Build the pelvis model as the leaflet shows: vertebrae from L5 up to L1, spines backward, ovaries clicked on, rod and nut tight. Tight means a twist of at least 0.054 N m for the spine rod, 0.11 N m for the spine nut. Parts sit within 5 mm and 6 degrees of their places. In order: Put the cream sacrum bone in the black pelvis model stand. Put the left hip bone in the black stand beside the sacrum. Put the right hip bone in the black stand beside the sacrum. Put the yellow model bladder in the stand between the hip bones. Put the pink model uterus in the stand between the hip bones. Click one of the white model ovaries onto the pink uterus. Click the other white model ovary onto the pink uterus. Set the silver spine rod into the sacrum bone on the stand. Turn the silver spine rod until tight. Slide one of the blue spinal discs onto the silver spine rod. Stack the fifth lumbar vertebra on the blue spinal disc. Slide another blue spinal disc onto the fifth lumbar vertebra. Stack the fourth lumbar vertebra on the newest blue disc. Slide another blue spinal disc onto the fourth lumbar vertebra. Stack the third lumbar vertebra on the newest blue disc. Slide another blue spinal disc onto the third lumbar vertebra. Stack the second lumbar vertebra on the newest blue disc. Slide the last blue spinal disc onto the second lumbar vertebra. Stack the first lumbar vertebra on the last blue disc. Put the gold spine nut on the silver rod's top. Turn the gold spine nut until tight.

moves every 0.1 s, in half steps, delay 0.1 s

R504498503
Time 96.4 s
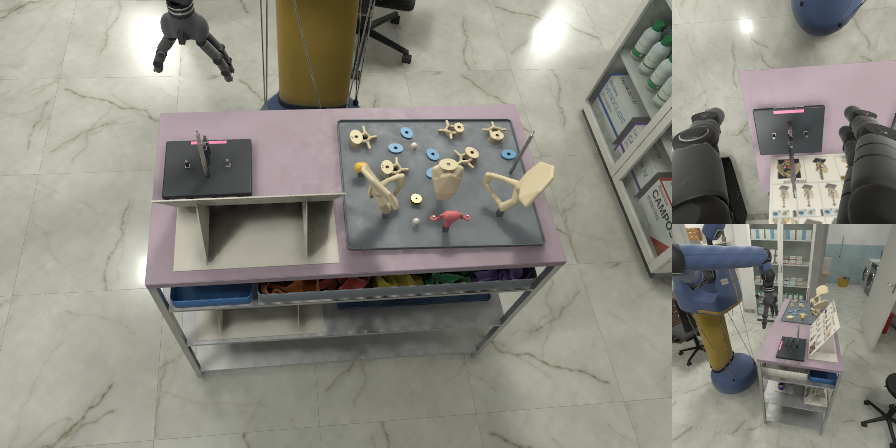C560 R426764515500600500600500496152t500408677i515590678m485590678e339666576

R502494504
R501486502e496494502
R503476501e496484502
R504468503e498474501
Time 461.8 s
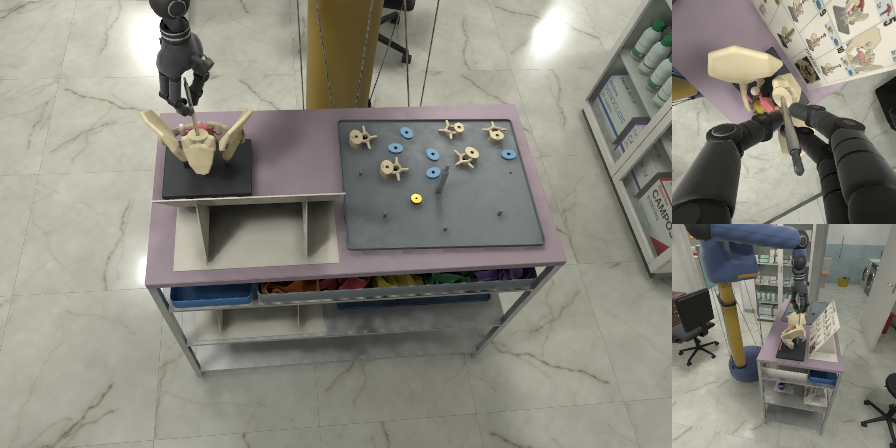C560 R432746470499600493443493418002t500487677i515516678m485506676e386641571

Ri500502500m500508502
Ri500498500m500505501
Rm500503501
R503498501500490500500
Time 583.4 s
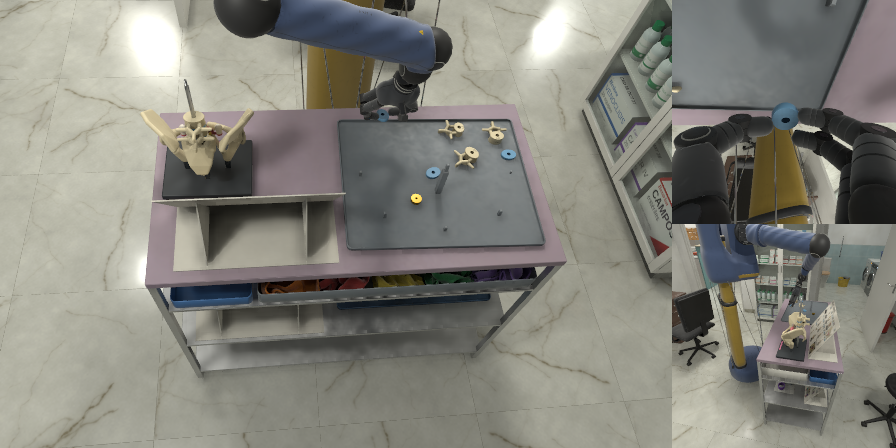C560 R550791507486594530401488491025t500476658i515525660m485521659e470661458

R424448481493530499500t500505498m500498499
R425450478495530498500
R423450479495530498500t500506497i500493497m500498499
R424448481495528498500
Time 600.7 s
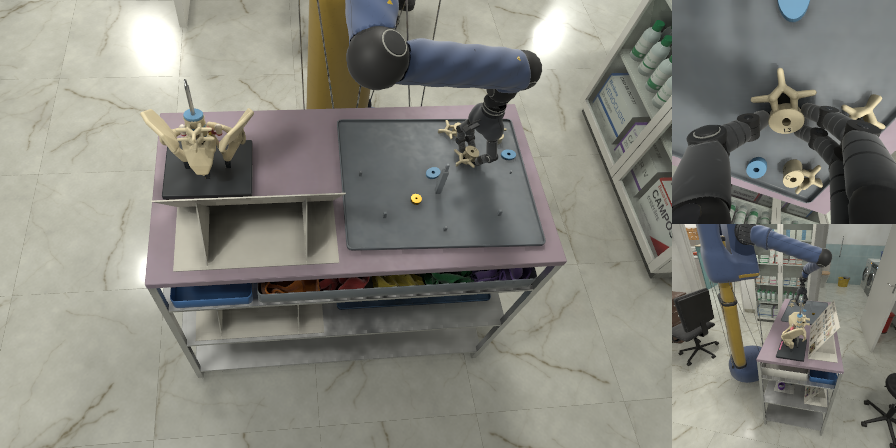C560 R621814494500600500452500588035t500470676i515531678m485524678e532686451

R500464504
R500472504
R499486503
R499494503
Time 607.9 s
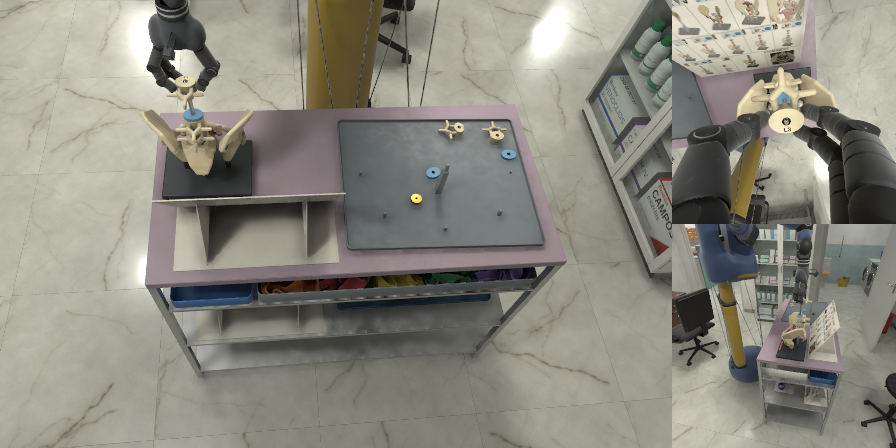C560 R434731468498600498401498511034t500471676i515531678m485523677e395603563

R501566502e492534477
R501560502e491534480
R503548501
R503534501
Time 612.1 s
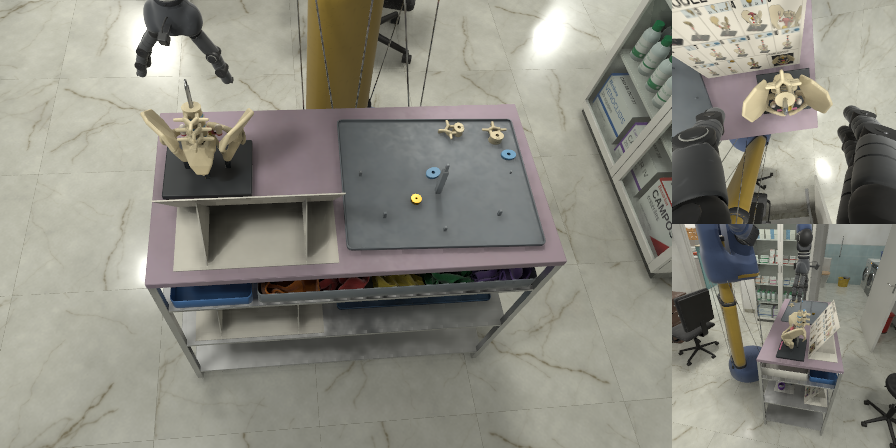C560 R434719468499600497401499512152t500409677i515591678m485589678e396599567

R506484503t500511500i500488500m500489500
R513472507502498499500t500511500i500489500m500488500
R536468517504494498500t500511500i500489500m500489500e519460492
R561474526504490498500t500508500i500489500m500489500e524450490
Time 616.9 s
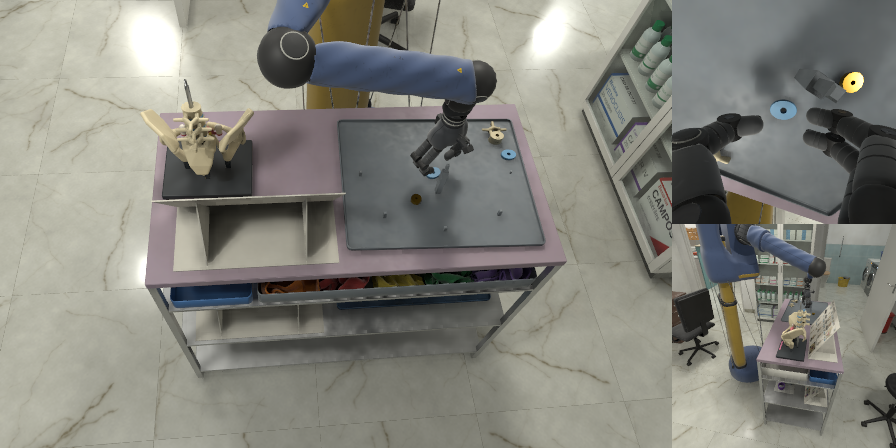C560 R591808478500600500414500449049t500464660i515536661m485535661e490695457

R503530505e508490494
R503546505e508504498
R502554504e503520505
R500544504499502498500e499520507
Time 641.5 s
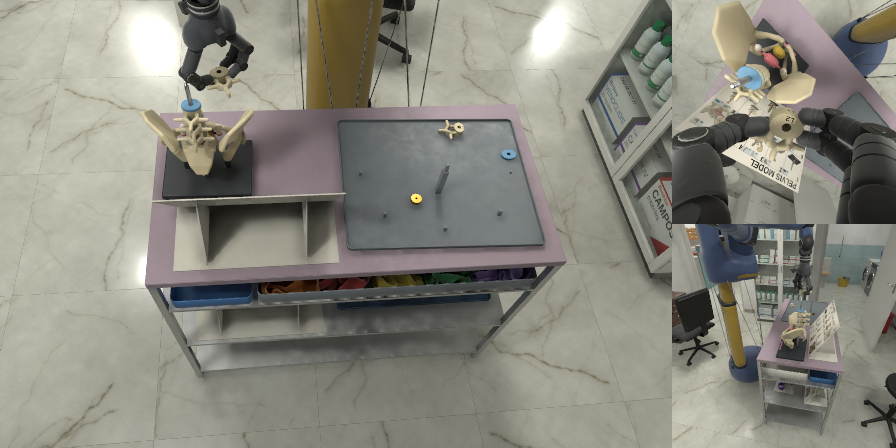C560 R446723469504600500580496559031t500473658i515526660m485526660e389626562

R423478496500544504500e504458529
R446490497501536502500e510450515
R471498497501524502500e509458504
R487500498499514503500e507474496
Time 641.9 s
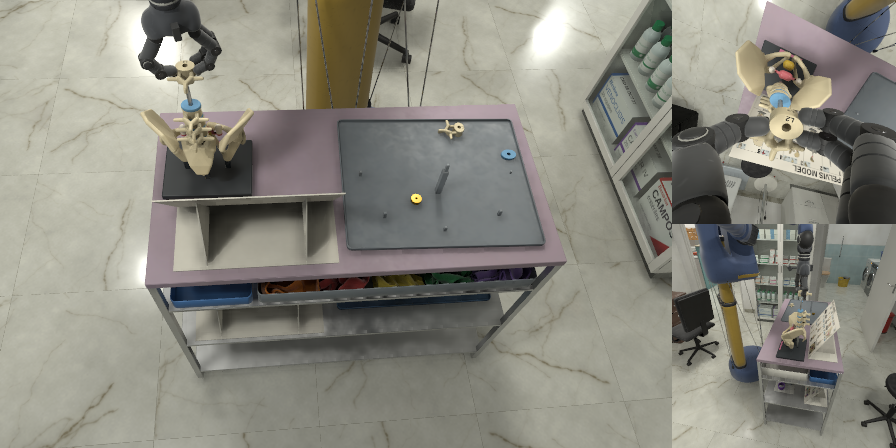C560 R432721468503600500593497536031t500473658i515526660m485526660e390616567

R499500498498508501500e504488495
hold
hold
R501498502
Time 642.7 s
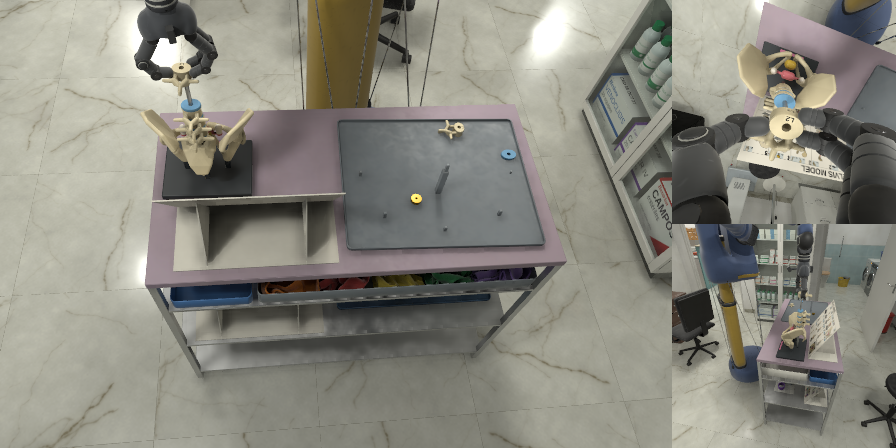C560 R432723468503600500595497532031t500473658i515526660m485526660e392612567

R504514500e508482485
R502514499e508484485
R501512502501500497500e507484487
R503504501
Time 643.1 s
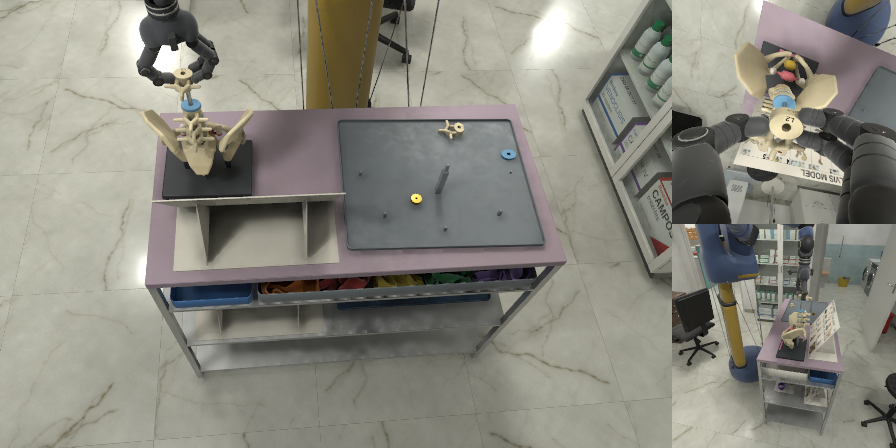C560 R432726467504600501594496533031t500473658i515526660m485526660e393608565

Rt500506498i500493497
hold
hold
hold
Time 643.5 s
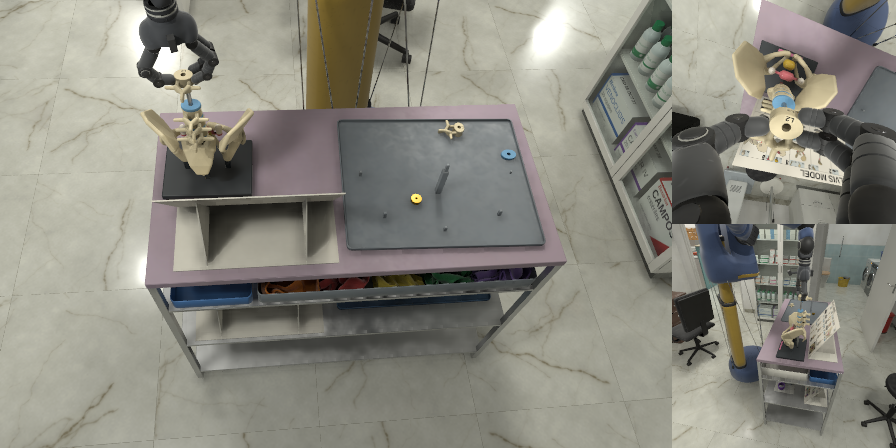C560 R432726467505600501594495533031t500473658i515526660m485526660e393607565

hold
R504498498
R505498497
hold
hold
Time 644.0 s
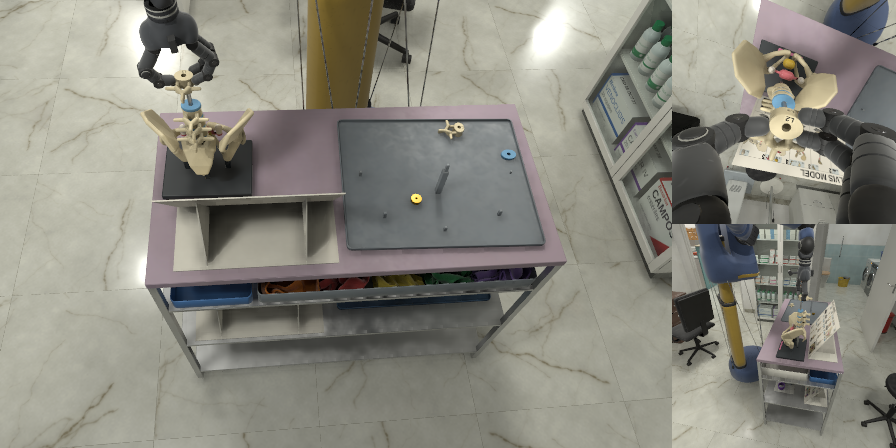C560 R432727467505600501594495533031t500473658i515526660m485526660e393608565

hold
R501500502e504492491
R501504502e509482486
R504506503e510480485
R505506502e509482486
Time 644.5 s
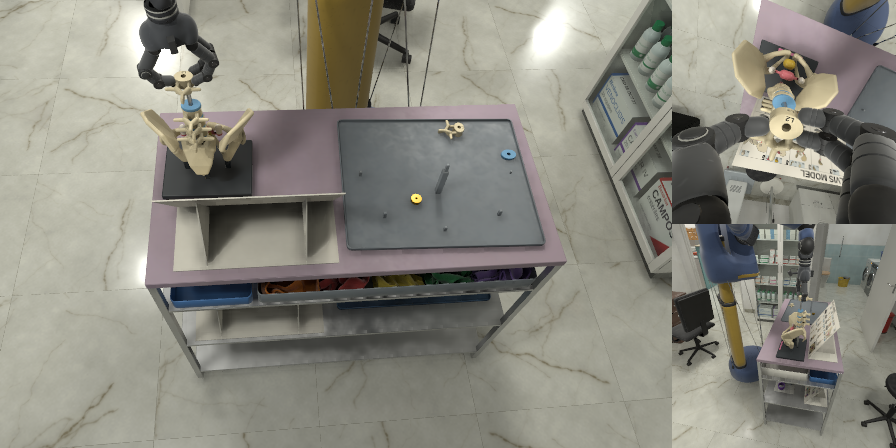C560 R432727467504600501594495533031t500473658i515526660m485526660e395604564

hold
R501498502
hold
hold
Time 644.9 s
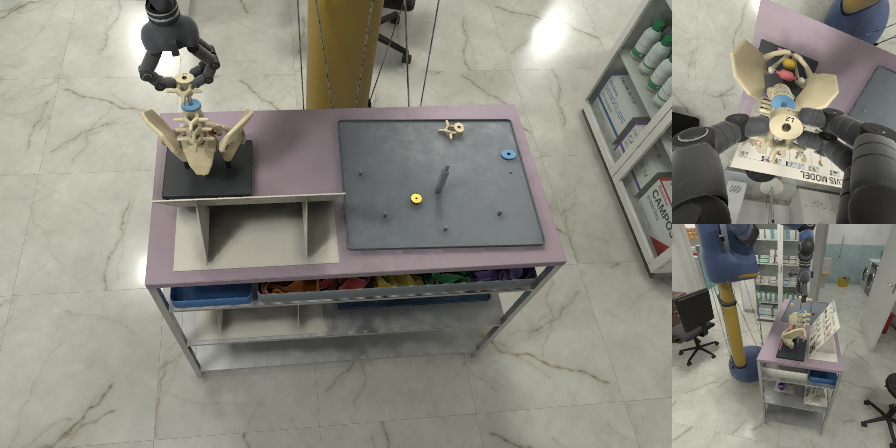C560 R432728467504600501594495533031t500473658i515526660m485526660e396602563

R503508501
R503520501
R503540501
R502552499
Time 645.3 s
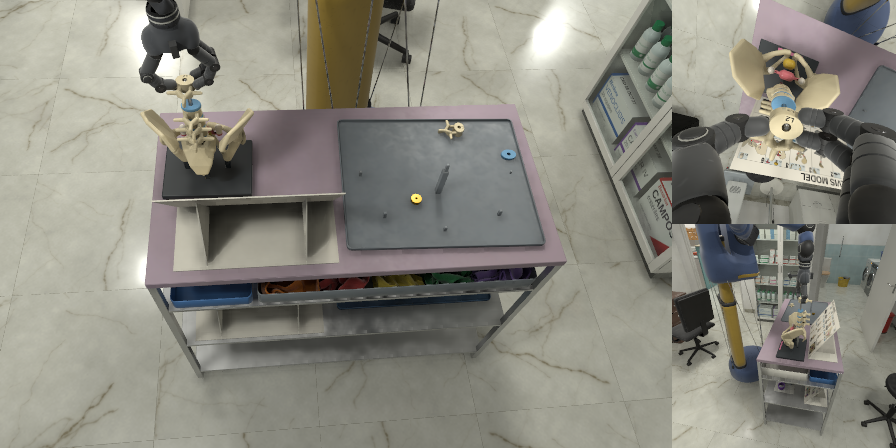C560 R432732467505600501594495533031t500473658i515526660m485526660e395604562

R503548501
R504532503
R504520503
R504512503
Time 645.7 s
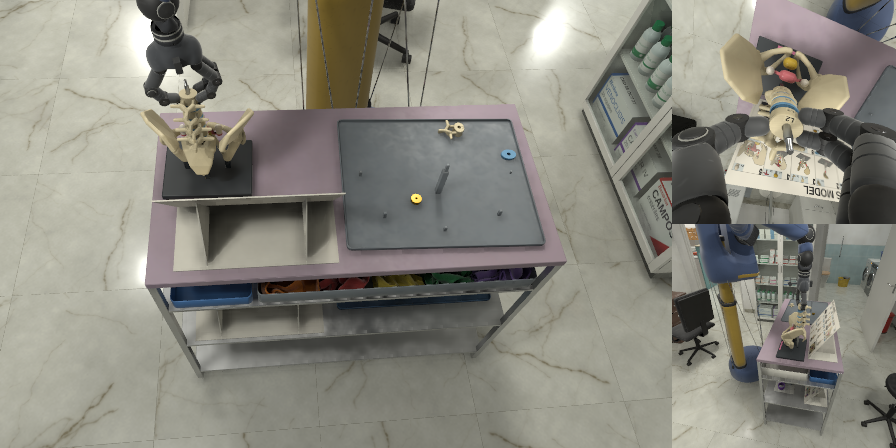C560 R432741467505600501594495533031t500473658i515526660m485526660e395607559

R504504503
R503500501t500504499i500495498m500496499
Rt500501500i500498500m500499500
Rt500499500i500501500m500501500
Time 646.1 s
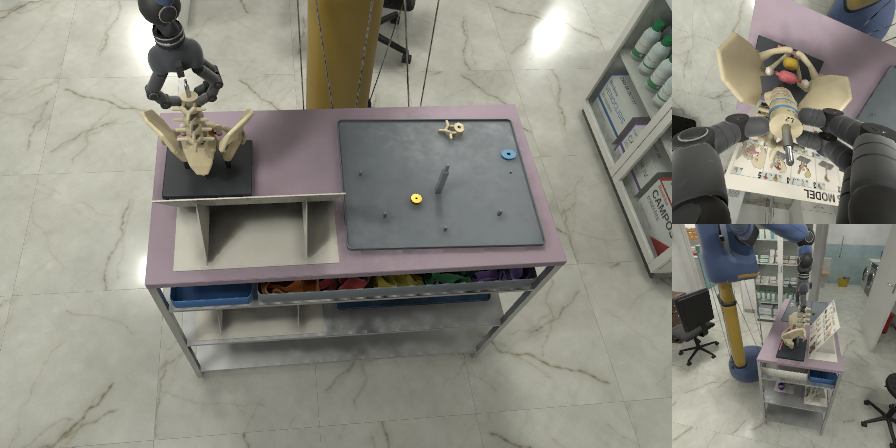C560 R432743467505600501594495533031t500472658i515526660m485526660e395607558

Rt500498500i500502500m500502500
Rt500497500i500504500m500504500
Rt500496500i500505500m500505500
Rt500495500i500506500m500505500
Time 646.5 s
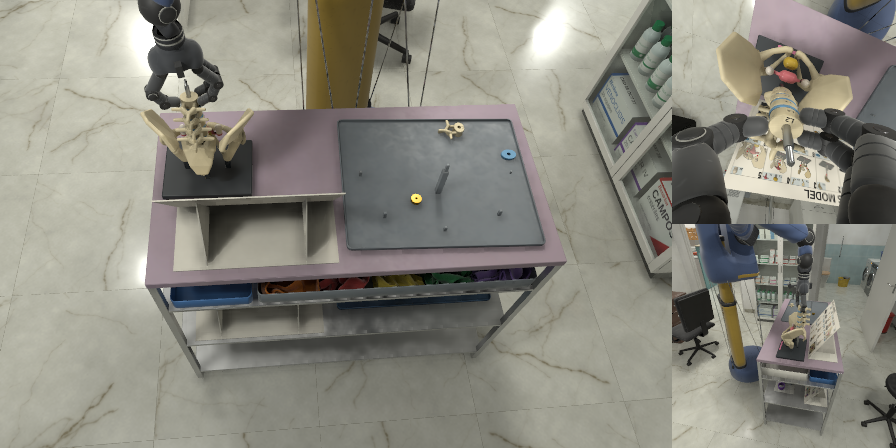C560 R432743467505600501594495533037t500470658i515528660m485529660e395607558

Ri500504500
Rt500498500
hold
hold
hold
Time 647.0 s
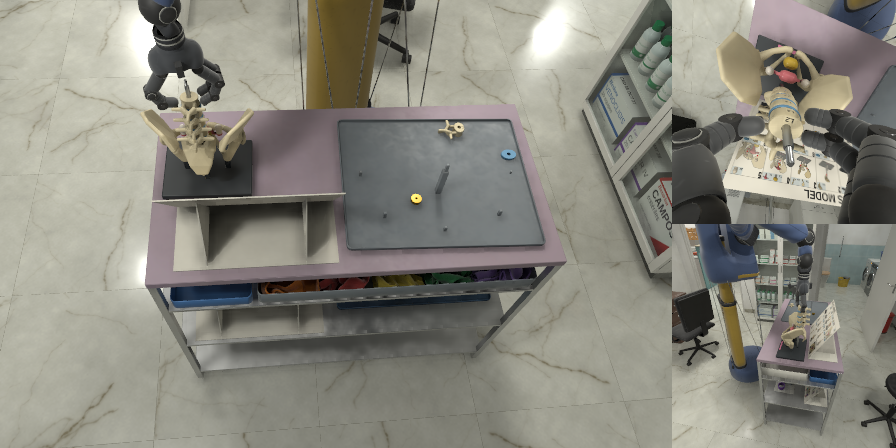C560 R432743467504600501594495533045t500465658i515533660m485533660e395607558

R501482502
R501464502e502496504
R504438503e502488512
R505418504e505478518
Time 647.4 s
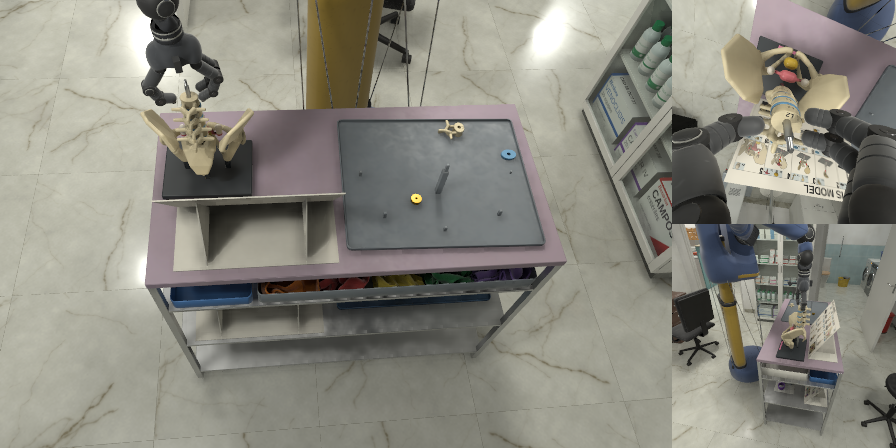C560 R432736467504600501594496533045t500465658i515533660m485533660e395605561

R505408504500498500500e508470516
R505416502501496502500t500498501e508472511
R507440501501492502500t500500501i500499500m500498500
R513466500500484500500t500501500m500499500
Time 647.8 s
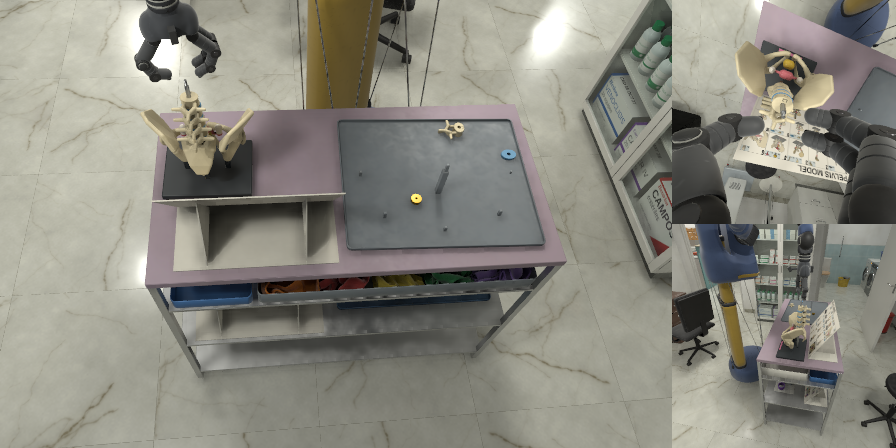C560 R433720467504600500594497535046t500465659i515533660m485533660e396600566

R530490500500474500500m500499500
R548508502500464500500t500503498i500497499m500498499
R569528506499456498500t500505498i500496499m500496499
R582544509497454499500t500500501i500501500m500501500
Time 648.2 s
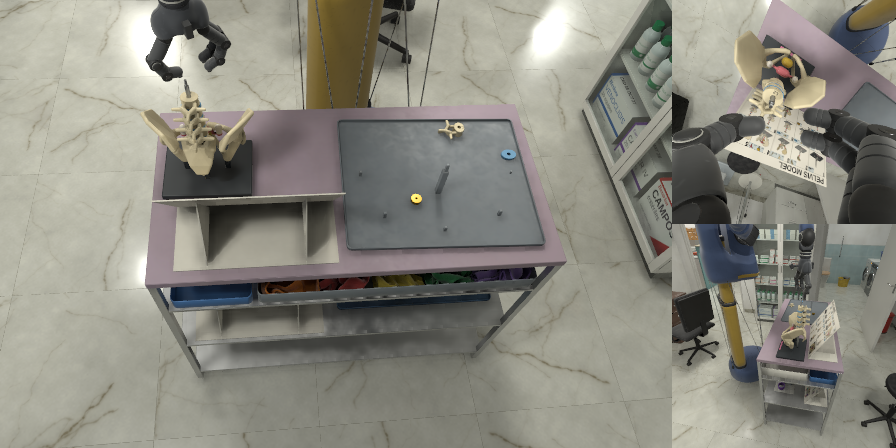C560 R442721468504600501581496558040t500468658i515530659m485531659e398598562

R590554511497454499500t500498501i500502501m500502501
R593558514497454499500e497538443
R596560515496454497500
R597560517496454497500
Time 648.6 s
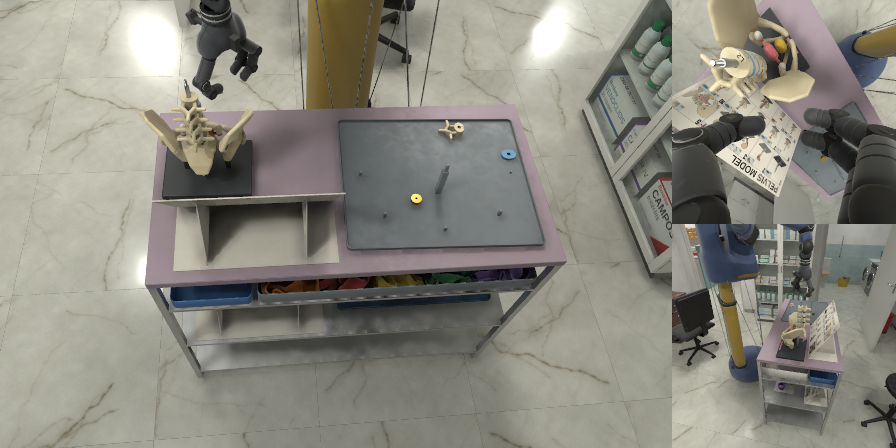C560 R461734471504600500556498583044t500466659i515532660m485532660e398605551

R594558516497456499500
R595556513498456501500
R595556513496456502500e516552415
R593556514496456502500e519558413
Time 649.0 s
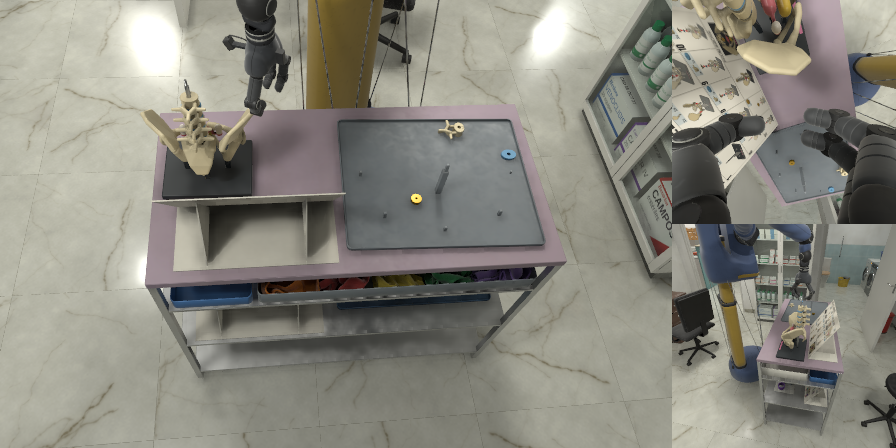C560 R481747473503600499526500597044t500466659i515532660m485532660e401614533

R591554513496454502500e526562409
R591550513498454501500
R593552517499454503500
R594552520497452504500
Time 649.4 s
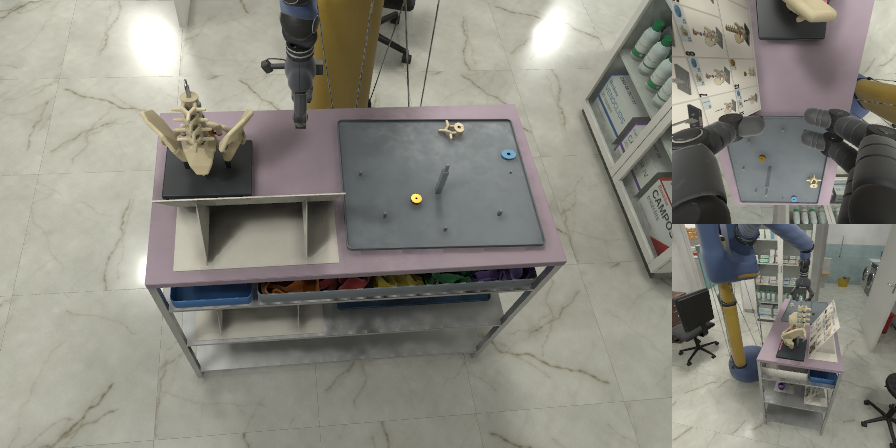C560 R499757476502600499496501600044t500466659i515532660m485532660e406624518

R599550520497452504500
R598548518498452505500
R595546517499452507500
R593544517499452507500
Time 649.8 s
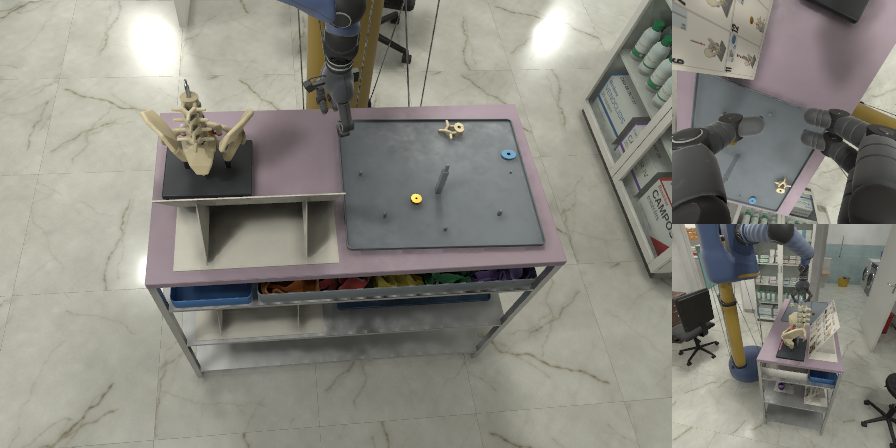C560 R522770480499600498456501590044t500466659i515532660m485532660e422650491

R592544515498452505500
R591544513499454507500
R575534514499462507500e582576441
R552520513498474505500e559532457
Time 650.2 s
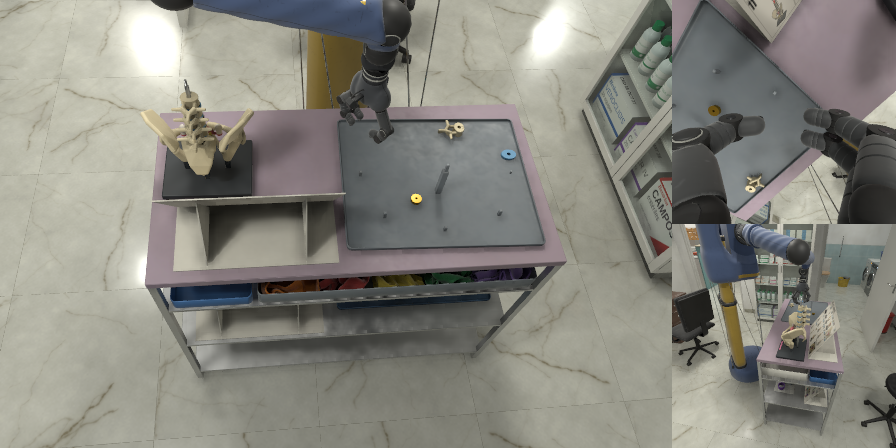C560 R540780482495600498429498570044t500466659i515532660m485532660e441672475

R534508509499482503500e541502471
R531508511499484503500e538498473
R532508510499482503500e538498473
R534510509501482502500e543498475
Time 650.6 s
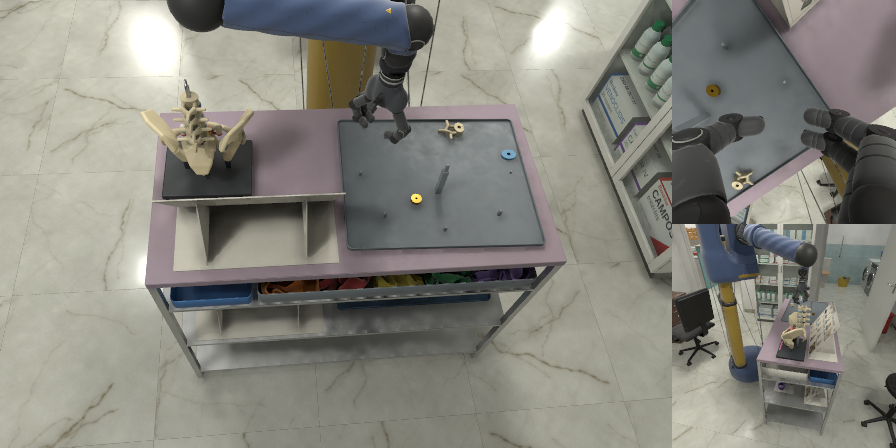C560 R548782484493600496420497560044t500466659i515532660m485532660e452673468

R548514509502476504500e561502465
R565520511501468506500e590504452
R580526514502460508500e614508446
R588530517503454510500e626508447
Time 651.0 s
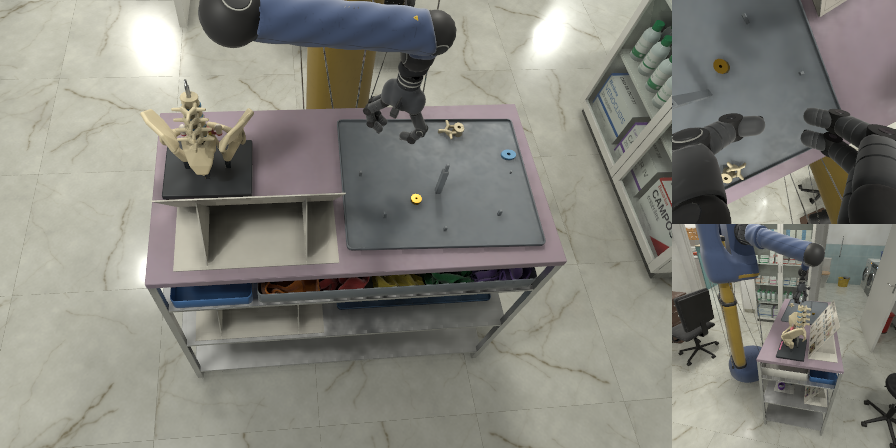C560 R560787486490599496408492540044t500466659i515532660m485532660e472674458

R593532518504450512500e639510451
R595530517506448511500e642508461
R598528518506446511500e644506469
R599526520507446512500e646506477
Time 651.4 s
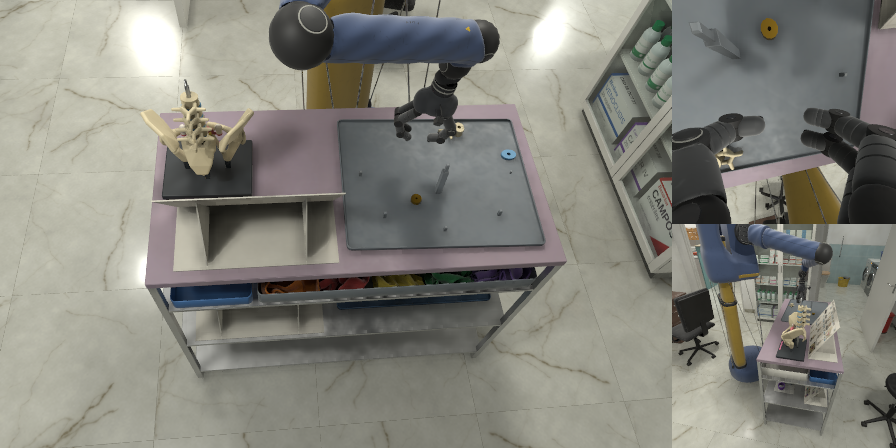C560 R581795489483598495401483501044t500466659i515532660m485532660e505676450

R602524518508446511500e649500487
R607522518511446512500e649498496
R609520517511444512500e652498505
R606520516512442514500e650496513
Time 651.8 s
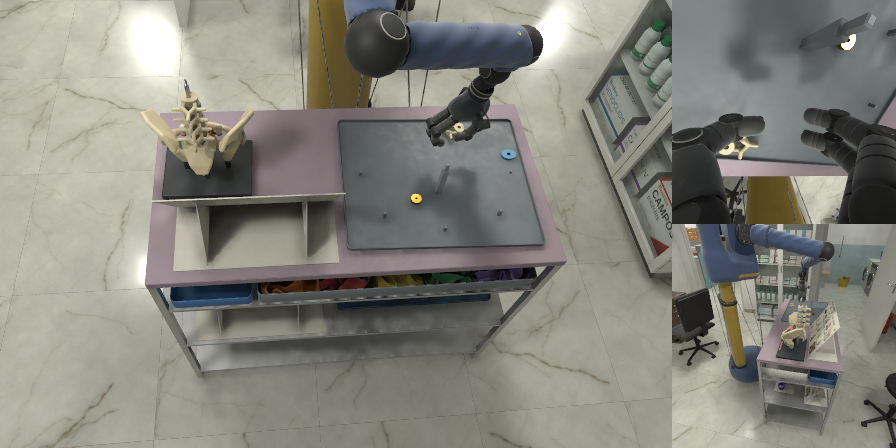C560 R604801493476597494412475460044t500466659i515532660m485532660e540676449

R603518515512442514500e643494522
R603514515515442515500e640492530
R604512517517440516500e643492540
R608510515518440517500e643488549
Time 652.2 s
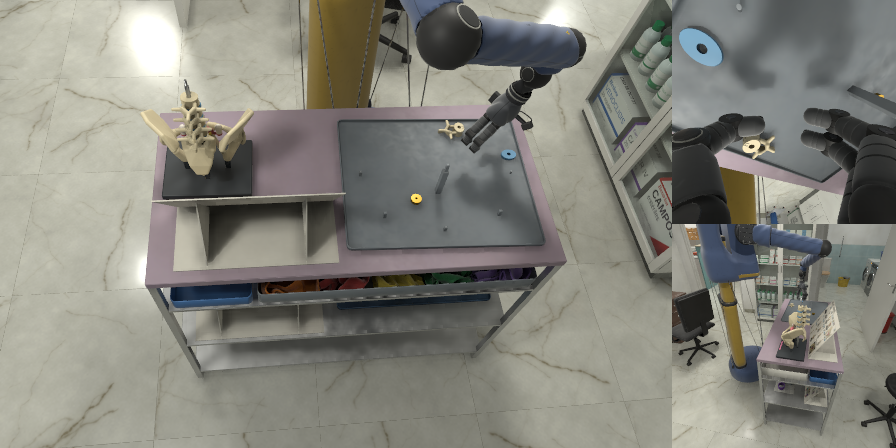C560 R626805496467594492441473423044t500466659i515532660m485532660e572674456

R609508514520440517500e644484557
R601506515522442516500e635472562
R583504512521448514500e625456565
R563502507517456511500e611452564
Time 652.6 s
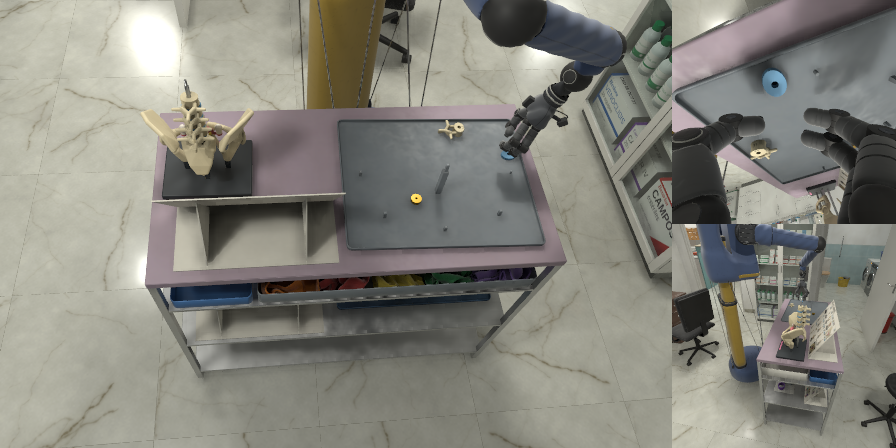C560 R647807499458591491482483403044t500466659i515532660m485532660e602667470

R545502503515464510500e586462556
R528500501510474506500e556472541
R514500501506484503500e535482527
R504498500503492501500e516488514
